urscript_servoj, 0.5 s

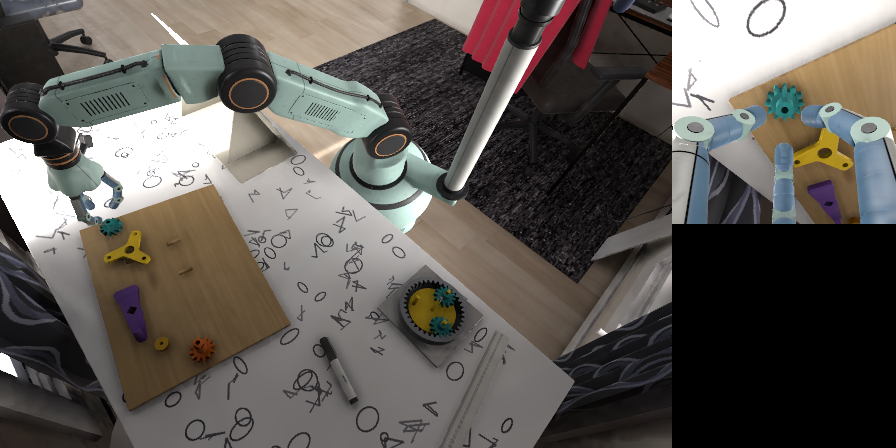R joints 40 42 49 9 78 -141, 510 -405 80, -1 1 -100, -17 99 1, 36, tips 0 -26 146, 22 13 146, -22 13 146. Torso joints 48. Base. Camera 686 252 753, -54 -26 -80, -54 84 9
servoj([0.7034, 0.7418, 0.8636, 0.1584, 1.3614, -2.4647])
rq_move(191)
set_thumb([0.000, -0.026, 0.146])
set_index([0.022, 0.013, 0.146])
set_middle([-0.022, 0.013, 0.146])
set_torso([0.048])
set_base([0.000, 0.000, 0.0000])

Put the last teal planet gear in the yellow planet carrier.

servoj([0.6984, 0.7475, 0.8995, 0.1587, 1.3143, -2.4662])
set_index([0.023, 0.013, 0.146])
set_middle([-0.022, 0.012, 0.146])
